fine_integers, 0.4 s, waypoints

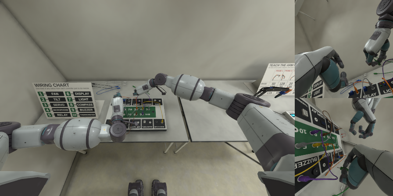R 692 77 133, 53 38 -76, -51 86 8, 0, tips 25 44 134, 27 69 135, 8 56 79. L 555 193 195, 76 21 -62, -60 -16 -79, 6, tips 24 -40 133, 26 -77 135, 9 -54 92. Base. Head 0 51. Camera 133 0 740, 63 0 -78, 0 -100 0
69167,7692,13268,-6165,23823,3306,0,2547,4377,13358,2725,6927,13525,846,5566,7852,55523,19296,19455,-18505,14173,-6824,558,2395,-3979,13336,2634,-7706,13520,860,-5449,9245,0,0,0,2,8880

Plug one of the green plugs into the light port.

67705,7492,9646,-8255,21805,4920,0,2656,5365,12943,2926,5977,12976,846,5574,7854,55517,19289,19423,-18501,14169,-6816,554,2398,-3986,13336,2607,-7753,13518,859,-5452,9258,3,-10,0,-14,8850
